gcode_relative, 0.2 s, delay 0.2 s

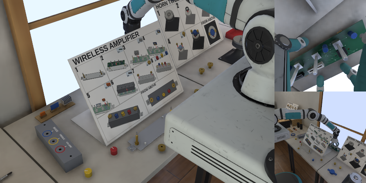R 708 -265 819, 0 0 -100, 100 -1 0, 90, tips 0 -50 147, 112 -37 129, 32 44 147, -32 45 147, -113 -36 129. Base. Camera -80 549 1505, 55 -60 -58, -73 -68 0

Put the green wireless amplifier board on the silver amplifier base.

G91 G1 X-1.6 Y-0.1 Z13.2 A0.0 B0.0 C-2.0 S91.7
M100 (thumb) 0.0 -1.5 0.0
